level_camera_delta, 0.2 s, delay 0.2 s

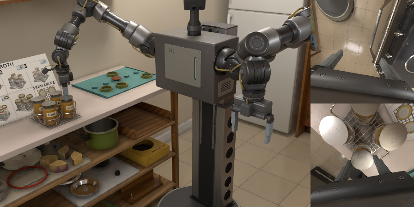R -470 679 1728, 0 100 0, -30 0 95, 64. L 288 573 1070, 0 100 0, 70 0 -71, 110. Base. Camera 801, -1 39 92, 100 4 0

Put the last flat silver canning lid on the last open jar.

R500501501501500500512 L499500500 B500500500
